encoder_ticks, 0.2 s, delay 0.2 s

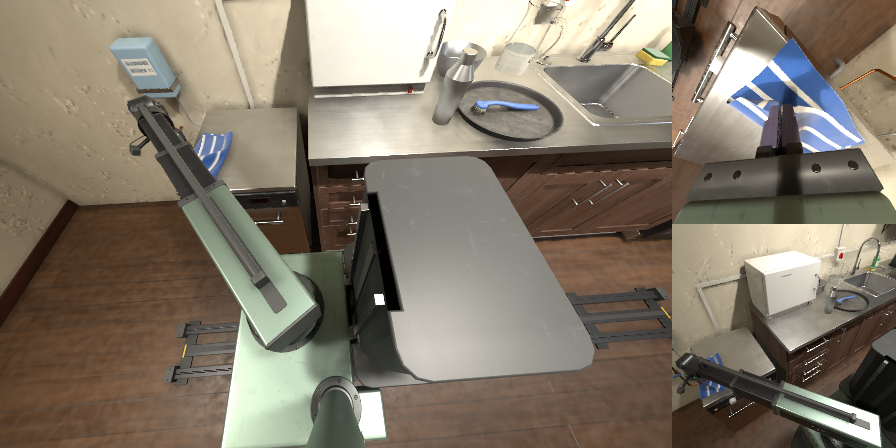R joints 53 159 159 0 -90 -107, 477 -577 811, -1 0 -100, 81 -59 0, 3. Torso joints 524. Base. Camera -49 102 1390, -3 -52 -85, -100 7 0
2655,159,159,2043,1023,830,3,524,0,0,2048

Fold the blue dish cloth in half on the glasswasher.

2655,159,159,2043,1022,830,5,506,0,0,2048
